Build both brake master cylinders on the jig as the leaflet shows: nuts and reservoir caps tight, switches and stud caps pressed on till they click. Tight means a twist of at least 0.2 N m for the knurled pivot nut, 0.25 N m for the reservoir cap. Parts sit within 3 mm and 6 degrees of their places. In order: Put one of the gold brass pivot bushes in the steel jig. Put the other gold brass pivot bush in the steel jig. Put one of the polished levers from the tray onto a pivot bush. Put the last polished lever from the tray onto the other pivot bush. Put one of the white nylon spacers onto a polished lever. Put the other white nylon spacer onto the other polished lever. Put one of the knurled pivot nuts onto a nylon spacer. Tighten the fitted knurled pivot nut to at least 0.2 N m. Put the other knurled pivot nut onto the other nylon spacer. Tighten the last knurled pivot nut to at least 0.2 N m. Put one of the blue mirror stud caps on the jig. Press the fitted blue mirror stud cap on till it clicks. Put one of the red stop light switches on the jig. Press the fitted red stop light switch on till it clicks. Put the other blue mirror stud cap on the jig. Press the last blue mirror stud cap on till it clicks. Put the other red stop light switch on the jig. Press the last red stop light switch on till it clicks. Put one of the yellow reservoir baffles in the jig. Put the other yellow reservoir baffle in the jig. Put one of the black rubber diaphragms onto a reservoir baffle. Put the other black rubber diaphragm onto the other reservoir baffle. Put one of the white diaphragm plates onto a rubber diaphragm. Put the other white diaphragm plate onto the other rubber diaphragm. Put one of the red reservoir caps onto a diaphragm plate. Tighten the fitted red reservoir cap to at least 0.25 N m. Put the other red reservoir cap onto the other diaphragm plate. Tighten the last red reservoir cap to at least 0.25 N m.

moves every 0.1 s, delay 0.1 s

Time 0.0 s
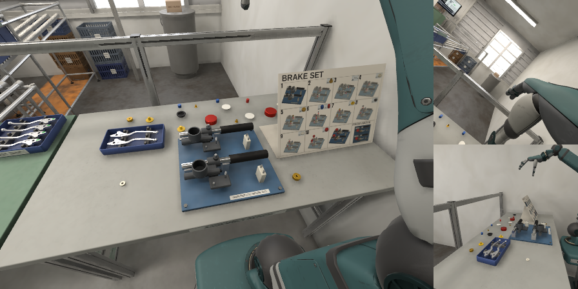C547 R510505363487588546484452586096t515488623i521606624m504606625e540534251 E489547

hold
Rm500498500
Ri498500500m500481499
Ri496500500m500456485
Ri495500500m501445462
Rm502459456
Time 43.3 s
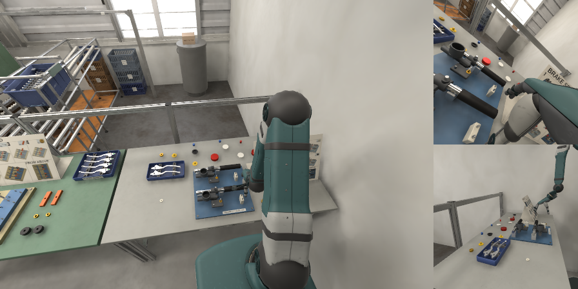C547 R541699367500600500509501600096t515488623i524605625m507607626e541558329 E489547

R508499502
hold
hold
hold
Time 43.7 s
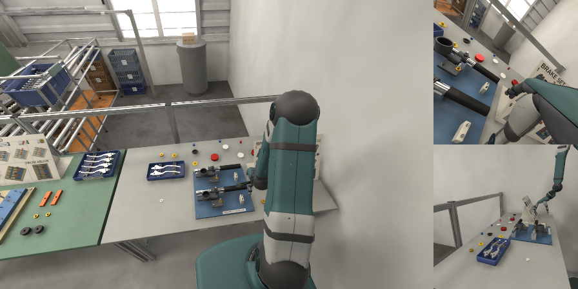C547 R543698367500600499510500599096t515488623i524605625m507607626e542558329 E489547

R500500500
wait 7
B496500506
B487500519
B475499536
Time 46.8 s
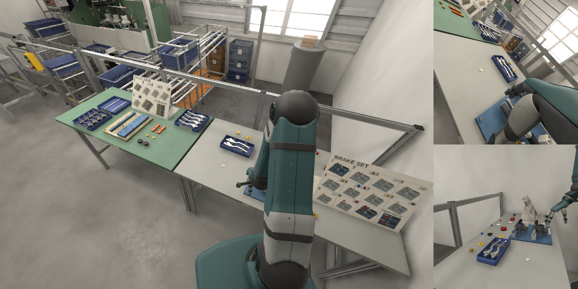C547 R542698367500600500510500600096t515488623i524605625m507607626e542558329 E489547

B570503553
B571504553
B571504553
B570504551
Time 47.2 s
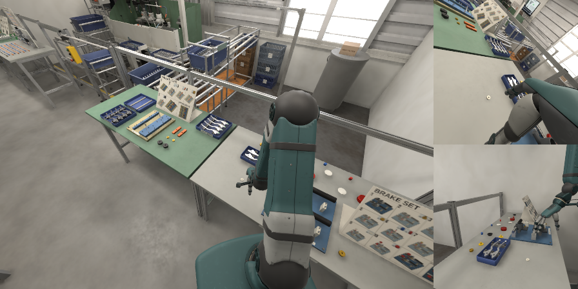C547 R542698367500600500510500600096t515488623i524605625m507607626e544558325 E489547

B567503547
B563503545
B557503542
B551502537
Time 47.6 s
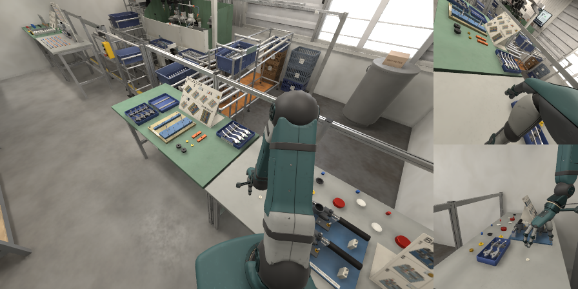C547 R543699367500600499510501600096t515488623i524605625m507607626e544558325 E489547

B544502529
B536502525
B527501519
R501499499 B518501510
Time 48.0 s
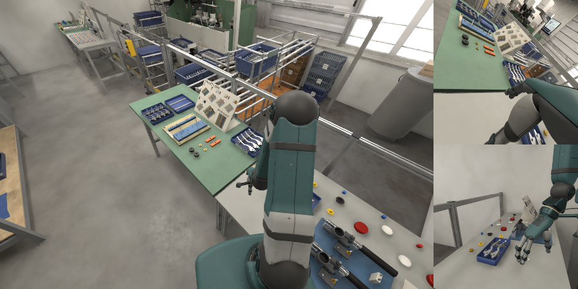C547 R543699367500600499510501600096t515488623i524605625m507607626e543558327 E489547

B508501504
hold
hold
R500500499
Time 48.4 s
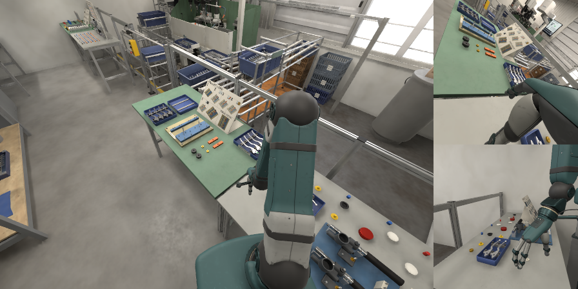C547 R543698368500600500510500599096t515488623i524605625m507607626e542558329 E489547

hold
hold
hold
B500500500
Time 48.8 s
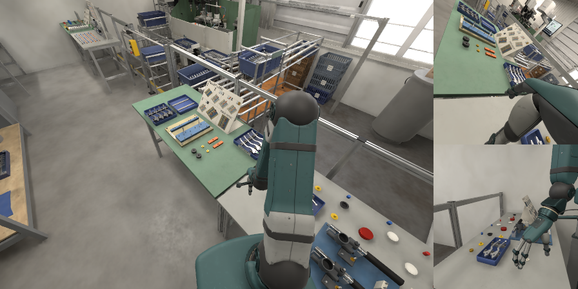C547 R543698367500600500510500599096t515488623i524605625m507607626e542558329 E489547

hold
hold
hold
hold
hold
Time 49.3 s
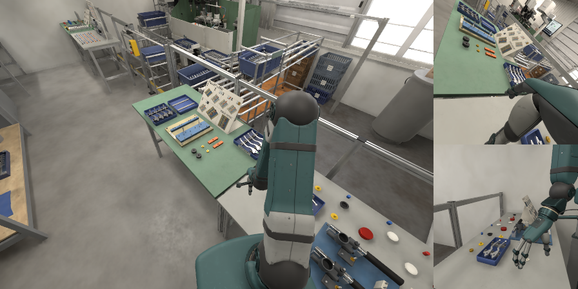C547 R543698367500600500510500599096t515488623i524605625m507607626e542558329 E489547

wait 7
E495507
E481528
E463556
E450576
E450576
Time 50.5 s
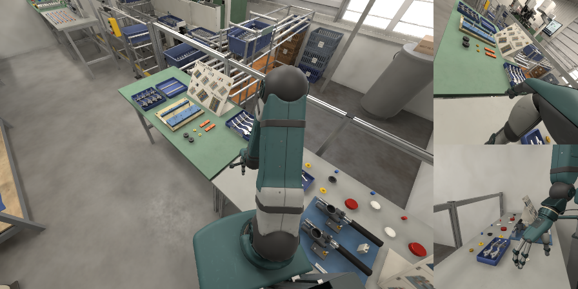C560 R522694375500600500495500600096t515488623i524605625m507607626e527554337 E480560

E464555
hold
hold
hold
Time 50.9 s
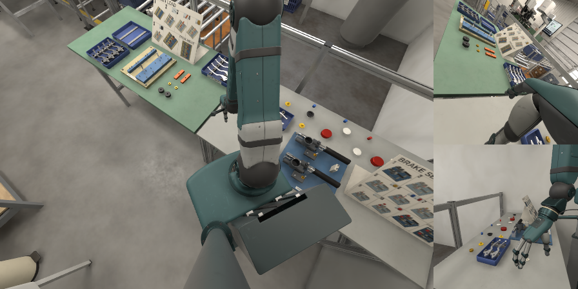C568 R509692379500600500486500599096t515488623i524605625m507607626e518552342 E475568

hold
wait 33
R511500504500504501500t500508502i500495501m500495500
R523500508500508501500t500518502i500488501m500488500
R535501511500512502500
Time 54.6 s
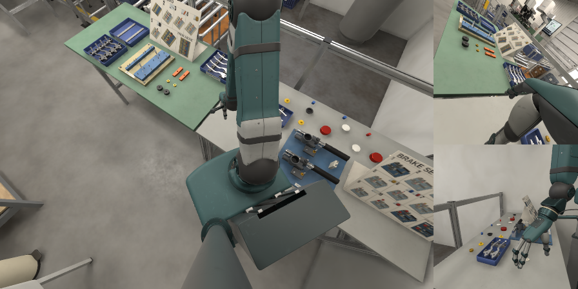C568 R511692381500600500490500599095t515492624i524600626m507604626e521552342 E475568

R543501513500515502500t500511500i500494499m500489500
R548501514500517502500t500509500i500493499m500489500
R551500515500517502500t500511500i500491500m500489500
R552500514500516502500t500511500i500490500m500488500
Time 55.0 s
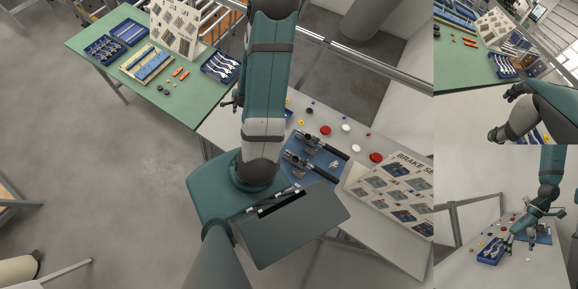C568 R528693386496600500512501599065t515509625i524588626m507588626e531553343 E475568

R551500515501516502500t500509500i500489500m500488500
R551500514502516502500t500508500i500489500m500488500
R552500513503515502500t500509500i500488500m500488500
R553502510503516502500t501500499i500498499m500498499
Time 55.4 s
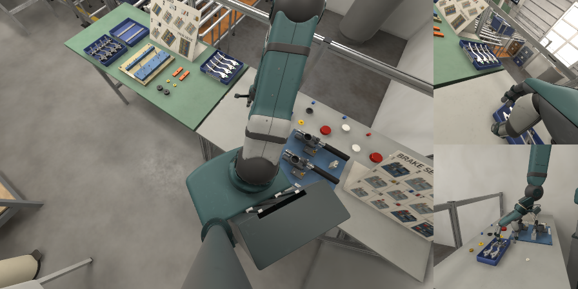C568 R552693393492600504537499593036t515522625i524573626m507572626e543555343 E475568

R552506507503516502500t501504499i500497499m500497499
R551512505502515503500t500501500i500498500
R548517505501514503500t500504500i500495500m500496500
R538522504501511503500i500497500
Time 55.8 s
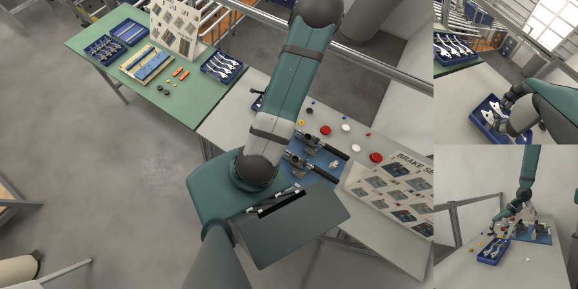C568 R570696396489599508555499584031t515524624i524570625m507569625e554561344 E475568

R525525502501508502500i500498500
R513523500t500503500i500498500
R505518499500501500500t500499500i500501500
R501512499t500503500i500498500m500498500
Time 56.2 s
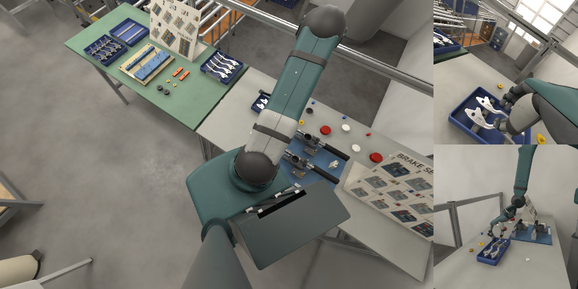C568 R578706397488599510563500578025t515527624i524567625m507567625e560570348 E475568

R500506499t499500500i500499500m500500501
R500503499i500499500
R500501500t500499500m500501500
hold
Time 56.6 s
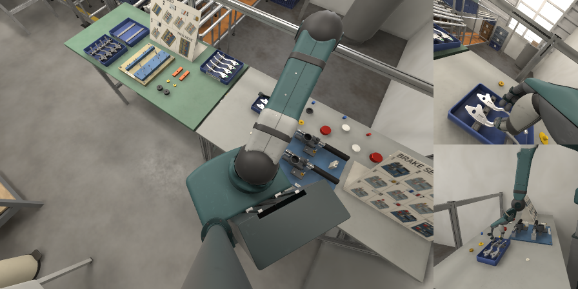C568 R578708397488599510563500578025t515527624i524566625m507567625e560571348 E475568

R500500501
hold
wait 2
R499513499
R498526499
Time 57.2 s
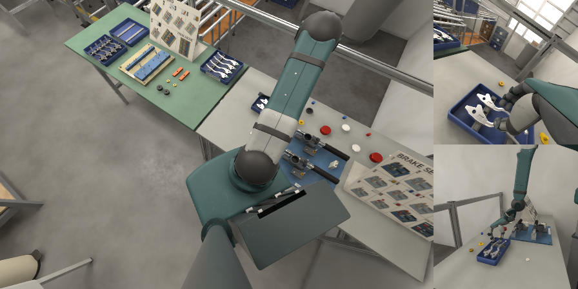C568 R578712397488599510563500578025t515527624i524566625m507567625e561573350 E475568

R498530499
R499525500
R499518499
R500513499
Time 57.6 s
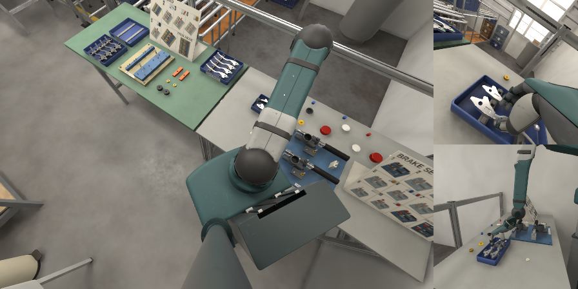C568 R578722397487599510562501578025t515527624i524566625m507567625e562583353 E475568

R500509500
hold
R500502500
R500501499
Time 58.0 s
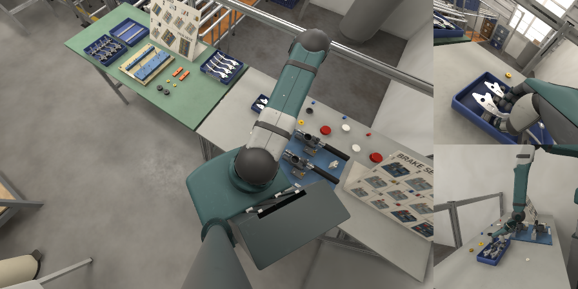C568 R578724397487599510562500578025t515527624i524566625m507567625e562585354 E475568

hold
Rt500505500i500495500m500495500
hold
Ri500495500m500495500
Rt500504500i500495500m500495500
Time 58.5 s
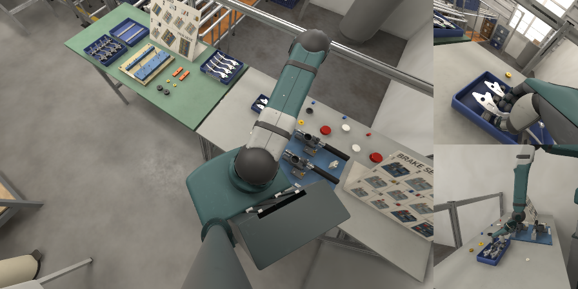C568 R578724397487599510563500578016t515531624i524562625m507562625e563585354 E475568

Rt500504500i500495500m500495500
Rt500504500i500495500m500495500
Rt500499500i500494500m499500500
Rt500504499i500498499m499498499
